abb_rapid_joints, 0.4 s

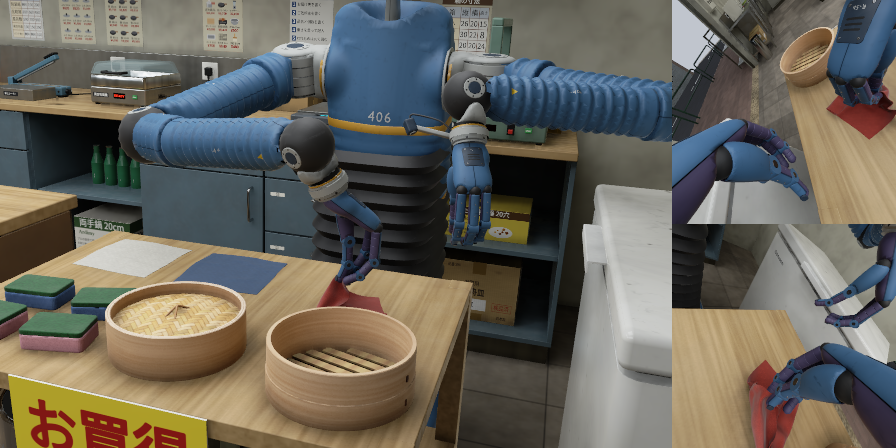R joints 84 19 -78 89 100 -78 -51, 702 105 812, 6 -12 -99, -46 88 -13, 0, tips 15 36 144, 24 47 143, 6 46 143, -10 42 137. L joints 93 62 -83 130 63 -94 88, 595 272 878, -16 -6 -99, -91 -37 17, 32, tips 15 -18 144, 23 -64 142, 6 -65 142, -11 -66 138. Torso joints 257. Camera 1718 410 1229, -91 -29 -30, -31 95 3
T_ROB_R: MoveAbsJ [84.2,18.7,-77.7,88.6,99.8,-78.5,-50.8], vmax, fine, tool0;
T_ROB_R: g_MoveTo 0.0;
T_ROB_R: Set_thumb [14.7,36.2,143.5];
T_ROB_R: Set_index [23.5,47.4,143.4];
T_ROB_R: Set_middle [6.2,46.5,142.8];
T_ROB_R: Set_ring [-10.3,41.6,137.4];
T_ROB_L: MoveAbsJ [93.5,61.9,-83.3,129.9,63.3,-93.5,88.4], vmax, fine, tool0;
T_ROB_L: g_MoveTo 31.6;
T_ROB_L: Set_thumb [14.8,-18.1,144.4];
T_ROB_L: Set_index [22.9,-64.4,141.7];
T_ROB_L: Set_middle [5.8,-65.0,141.9];
T_ROB_L: Set_ring [-10.7,-65.7,137.9];
Set_torso [256.5];

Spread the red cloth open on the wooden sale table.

T_ROB_R: MoveAbsJ [83.8,22.5,-77.3,93.5,94.1,-72.2,-34.0], vmax, fine, tool0;
T_ROB_R: g_MoveTo 0.2;
T_ROB_R: Set_thumb [15.9,48.0,142.5];
T_ROB_R: Set_index [21.2,38.8,139.4];
T_ROB_R: Set_middle [6.0,42.4,140.9];
T_ROB_R: Set_ring [-10.3,42.4,137.4];
T_ROB_L: g_MoveTo 31.4;
T_ROB_L: Set_thumb [15.0,-18.8,144.4];
T_ROB_L: Set_index [22.9,-64.5,141.6];
T_ROB_L: Set_middle [5.8,-64.4,141.8];
T_ROB_L: Set_ring [-10.6,-65.7,137.8];
